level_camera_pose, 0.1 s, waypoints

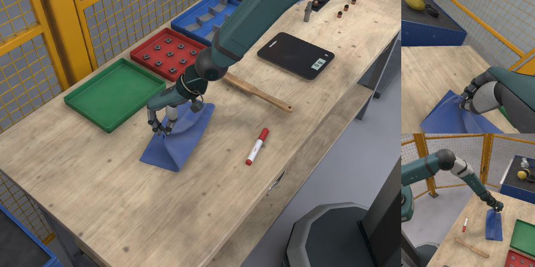R -101 788 695, -4 98 -17, -96 1 27, 0, tips 15 38 125, 22 55 124, 5 51 127. Camera 1788, 0 76 66, 100 1 0
R475697424496598483404501527000t500500500i500500500m500500500

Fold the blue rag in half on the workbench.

R469706424494598482404500529000t503525490i499489496m500489494
